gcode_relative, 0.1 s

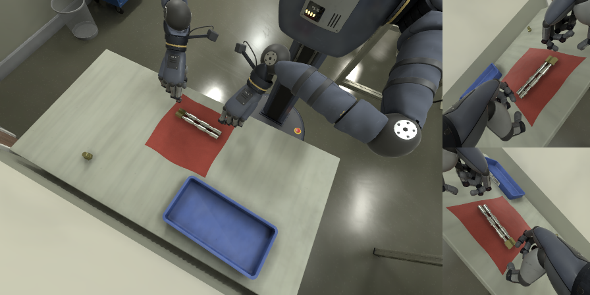R 454 -273 935, 3 1 -100, 93 37 3, 23, tips 18 22 117, 17 76 121, 6 44 90, -10 40 66, -21 39 59. L 441 -80 935, 3 -1 -100, -97 25 -3, 12, tips 17 -28 106, 18 -66 108, 7 -43 74, -10 -40 66, -22 -39 60. Camera 756 48 1536, -33 -16 -93, -54 84 5

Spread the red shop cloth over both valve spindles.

T1 G91 G1 X0.0 Y0.0 Z0.0 A0.0 B0.0 C0.0 S91.6
T1 M100 (thumb) -1.8 -3.6 -0.7
T1 M100 (index) 1.9 3.4 -1.0
T1 M100 (middle) 2.3 22.5 3.0
T2 G91 G1 X0.0 Y0.0 Z0.0 A0.0 B0.0 C0.0 S11.9
